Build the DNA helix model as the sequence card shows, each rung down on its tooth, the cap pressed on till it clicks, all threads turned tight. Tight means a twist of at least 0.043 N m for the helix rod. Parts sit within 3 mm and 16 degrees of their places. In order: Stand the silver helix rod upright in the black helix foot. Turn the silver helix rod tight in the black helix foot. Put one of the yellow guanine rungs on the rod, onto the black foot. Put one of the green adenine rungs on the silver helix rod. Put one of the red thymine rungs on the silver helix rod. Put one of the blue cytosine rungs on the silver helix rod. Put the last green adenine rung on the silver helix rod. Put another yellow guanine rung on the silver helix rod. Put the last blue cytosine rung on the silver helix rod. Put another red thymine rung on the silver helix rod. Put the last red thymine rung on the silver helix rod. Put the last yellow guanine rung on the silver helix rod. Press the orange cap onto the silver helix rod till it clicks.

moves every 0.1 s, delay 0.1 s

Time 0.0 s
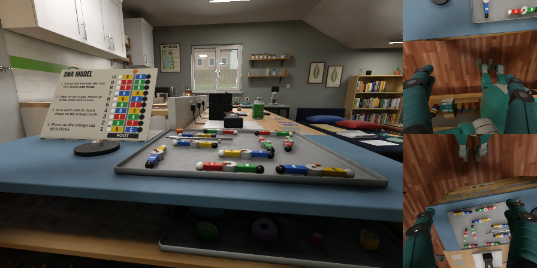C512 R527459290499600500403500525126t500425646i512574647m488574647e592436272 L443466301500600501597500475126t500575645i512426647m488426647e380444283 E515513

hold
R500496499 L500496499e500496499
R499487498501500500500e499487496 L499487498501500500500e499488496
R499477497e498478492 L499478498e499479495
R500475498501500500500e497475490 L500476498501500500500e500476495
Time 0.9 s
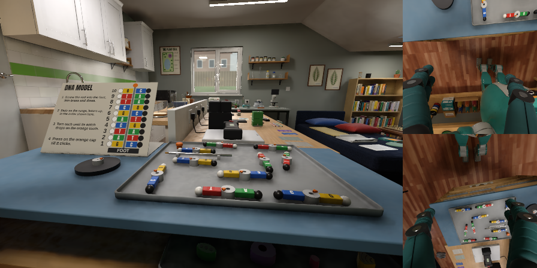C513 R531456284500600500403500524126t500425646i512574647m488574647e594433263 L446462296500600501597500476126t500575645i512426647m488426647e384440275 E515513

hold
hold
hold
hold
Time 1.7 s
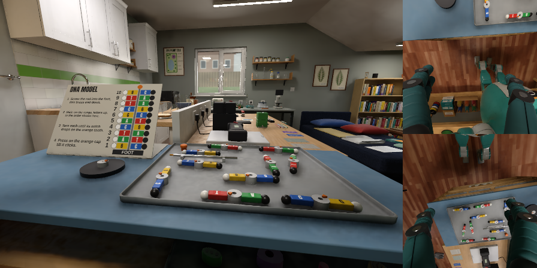C513 R523458287499600500403499523126t500425646i512574647m488574647e587435264 L438464297500600501597500477126t500575645i512426647m488426647e377442277 E515513

B531528543
B535532550
B538535555
B540537557
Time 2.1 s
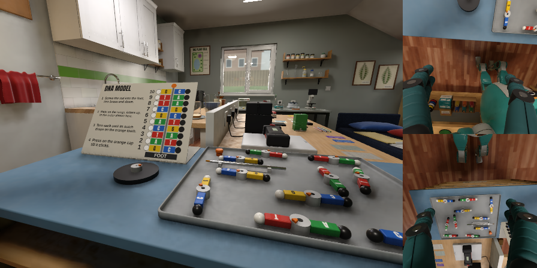C513 R523458293499600500403499523126t500425646i512574647m488574647e589434268 L439464304500600501597500477126t500575645i512426647m488426647e379442283 E515513

B540537556
B537535553
B534532549
B530528544
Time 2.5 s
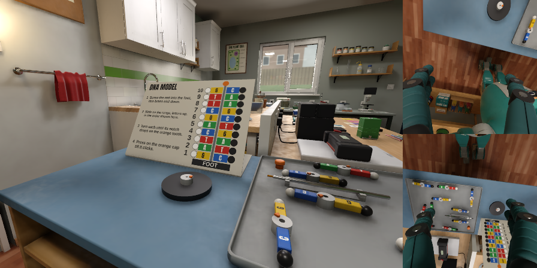C513 R522462289500600499403500525126t500425646i512574647m488574647e588438263 L438469301500600500597500475126t500575645i512426647m488426647e378446280 E515513

B525522536
B518516526
L502499498 B511509516
hold
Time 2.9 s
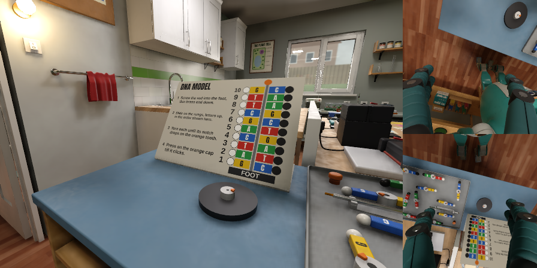C513 R526461287500600499403500525126t500425646i512574647m488574647e591437263 L442468299501600500597499475126t500575645i512426647m488426647e381445278 E515513

hold
hold
hold
hold
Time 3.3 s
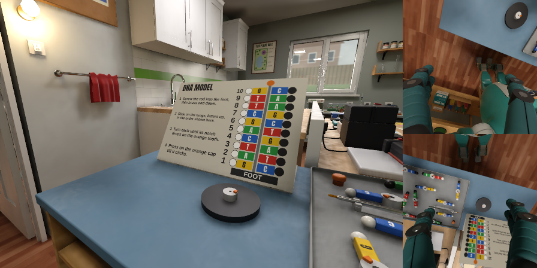C512 R528461287499600500403500524126t500425646i512574647m488574647e591437266 L443467298500600501597500476126t500575645i512426647m488426647e381445278 E515513

hold
hold
hold
R500500500 E488501
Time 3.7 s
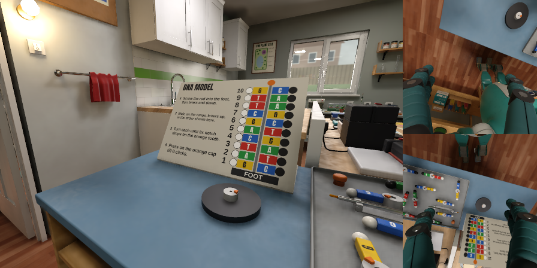C512 R528461287500600500403500524126t500425646i512574647m488574647e591437265 L443468298500600500597500476126t500575645i512426647m488426647e381445277 E515513

E462502
E428504
E399506
E385507
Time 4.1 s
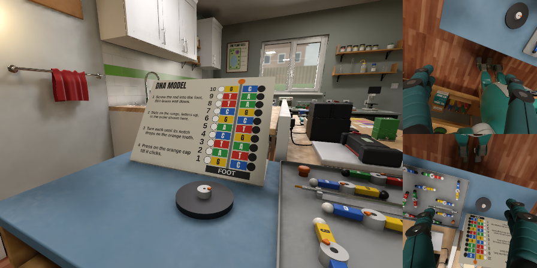C514 R519461289500600500401500513126t500425646i512574647m488574647e585437275 L434467291500600500599500487126t500575645i512426647m488426647e375445263 E504513

E391506
E414505
hold
hold
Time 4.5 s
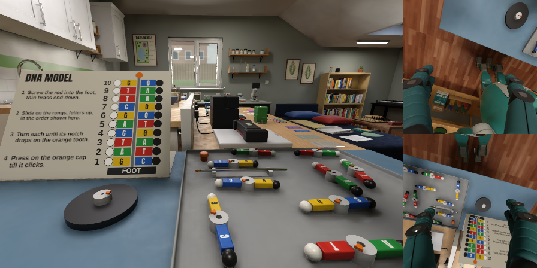C515 R485459293500600499406500466126t500425646i512574647m488574647e549436310 L408466255500600501594500534126t500575645i512426647m488426647e368443203 E479515

hold
hold
hold
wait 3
R499500501500500501500
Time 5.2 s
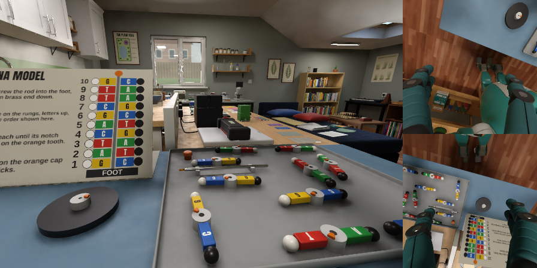C515 R479459292500600499409500458126t500425646i512574647m488574647e542435314 L406466248500600501591500542126t500575645i512426647m488426647e370443193 E476515

R497501502501499502500
R494502504502499504500
R491502506503498506500e506498500
R489502509505498508500e506498500
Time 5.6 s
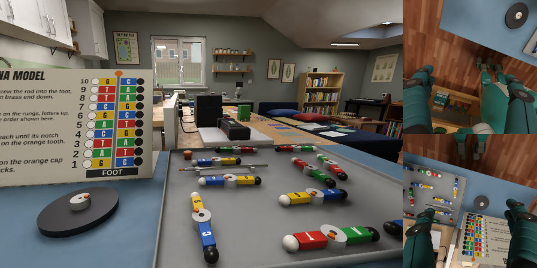C515 R477460293496600501410496457126t500425646i512574647m488574647e542436315 L406466248500600501591500542126t500575645i512426647m488426647e370443193 E476515

R487502511506497509500e508500501
R484502513507495511500e508500501
R481500516510494513500e512499501
R479497518512493514500e513499501 L500500500
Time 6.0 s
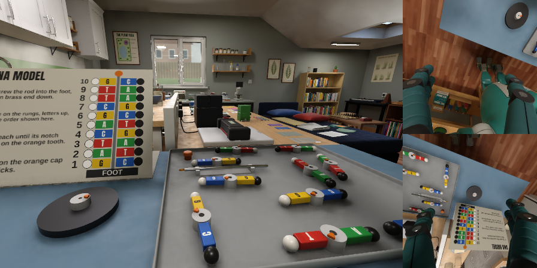C515 R470460298480598510414488451126t500425646i512574647m488574647e546435315 L406466248500600501591500542126t500575645i512426647m488426647e370443193 E476515

R478494520514491515500e513500501
R478492521516489516500e514501501
R477489522519488516500e516499500
R478484523522486516500e518499500
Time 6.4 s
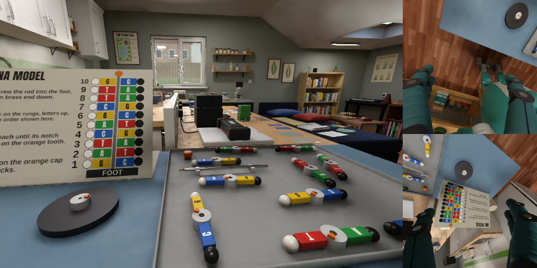C515 R460457307457586526425481436126t500425646i512574647m488574647e551435315 L406466248500600501591500542126t500575645i512426647m488426647e371443193 E476515

R478479521525484516500e519500500
R480476517528482516500e518502500
R482470512531481515500e522498498
R485470507534479513500e522502499
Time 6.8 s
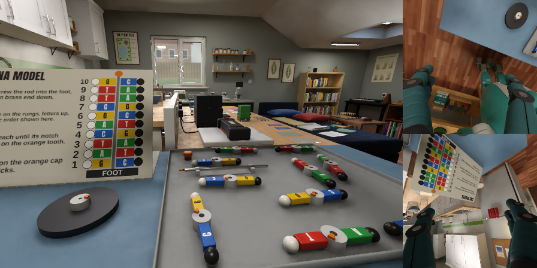C515 R450447316430560540447495415126t500425646i512574647m488574647e558435315 L406466248500600501591500542126t500575645i512426647m488426647e371443192 E476515

R488466498537478512500e523501498
R491468489540477511500e523501497
R495472480543476509500e522503497
R499475471545475508500e523503496
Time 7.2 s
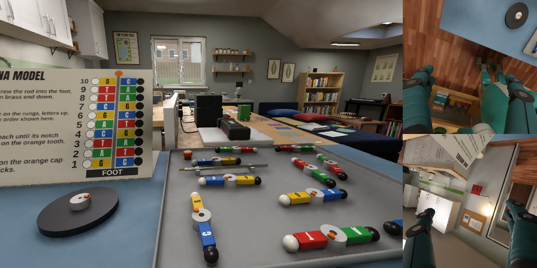C515 R445433313410523536474539412126t500425646i512574647m488574647e567435314 L406466248500600501591500542126t500575645i512426647m488426647e370443193 E476515

R503482463546475507500e523503495
R506488458546475506500e521502496
R508493458545476506500e517505498
R509497462544477507500e513508500
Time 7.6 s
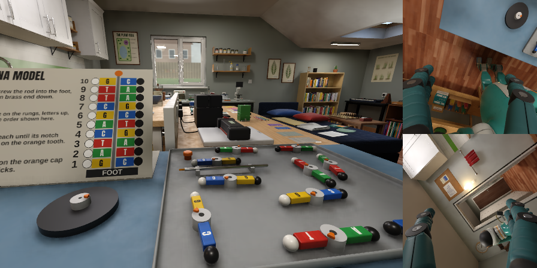C515 R446425297400497507494587451126t500425646i512574647m488574647e576435312 L406466248500600501591500542126t500575645i512426647m488426647e370443193 E476515

R509502470542478507500
R508509479540479506500
R507515488538481505500
R507525496537483503500e498518507
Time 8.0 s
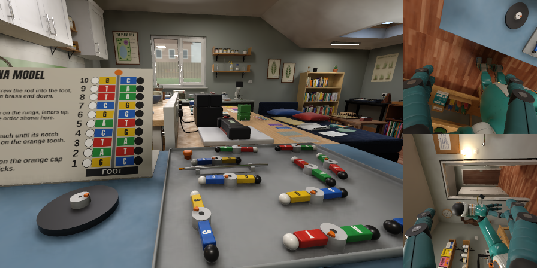C515 R451426284404493471490599509126t500425646i512574647m488574647e580438312 L406465248500600501591500542126t500575645i512426647m488426647e370443193 E476515

R509535503536484500500e497519507
R511544511535486497500e499519506
R513548517535487494500e500515504
R514559525534489491500e498517505
